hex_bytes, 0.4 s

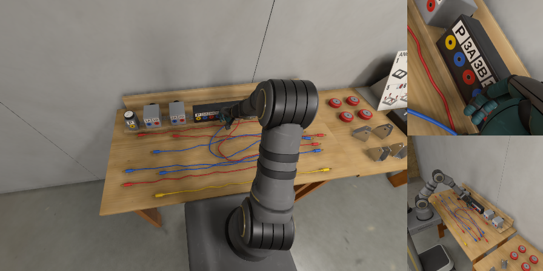R 99 649 535, 3 100 5, -51 -2 86, 22, tips 12 22 105, 20 56 106, 5 55 105. Base. Head -9 55. Camera 1554, 0 82 58, 100 0 0

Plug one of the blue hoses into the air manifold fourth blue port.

81781C8297E17ED6EBB91800800800800800800800800800800800800800800
